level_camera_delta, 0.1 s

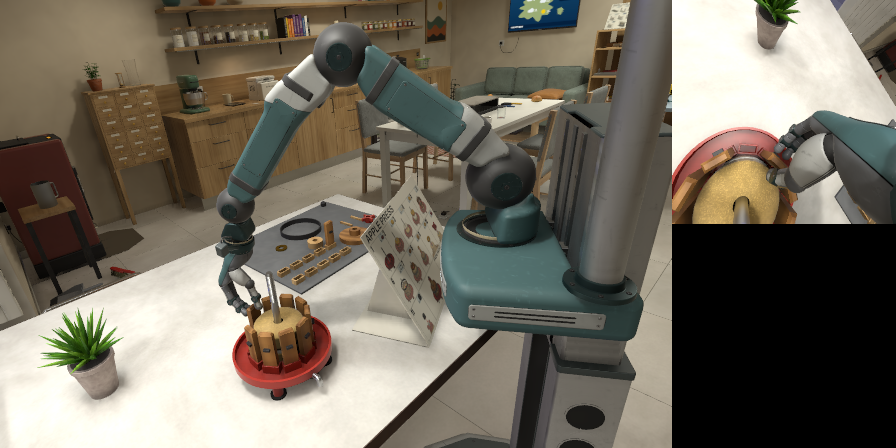R -237 521 729, 43 86 -26, -78 50 38, 24, tips 15 27 124, 24 66 126, 6 67 125. Base. Camera 656, -4 42 91, 100 9 0

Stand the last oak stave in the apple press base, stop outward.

R500487500500500500506t500497500i500503500m500502500 B500500500
